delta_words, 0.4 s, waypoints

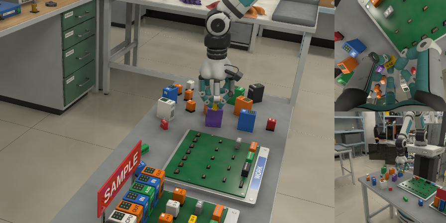R 196 577 1208, 10 99 -3, -92 11 37, 13, tips 0 -14 147, 26 -8 109, 7 12 147, -8 13 147, -25 -8 108. Base. Camera 685, 4 46 89, 100 -8 0

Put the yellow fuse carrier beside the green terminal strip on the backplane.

R right 30 down 28 near 113 ccw 2 close 13t500504498i500500500m498495497r501498499l500500501
